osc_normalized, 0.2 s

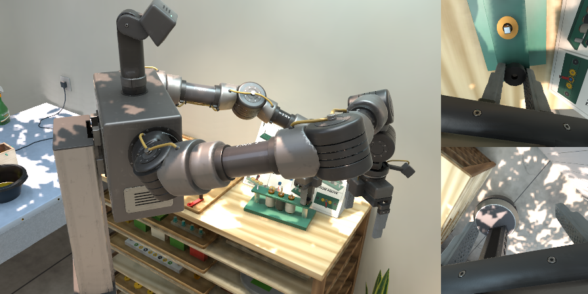R 533 -353 373, 0 0 -100, 0 -100 0, 110. L 650 103 96, 0 0 -100, 92 39 0, 27. Base. Camera -66 -1075 1029, 27 84 -47, 95 -30 2

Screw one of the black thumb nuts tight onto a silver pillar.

[0.000, 0.000, 0.000, 0.000, 0.000, 0.000, -1.00, 0.000, 0.000, 0.000, 0.001, 0.000, -0.100, 0.66, 0.000, 0.000, 0.000]
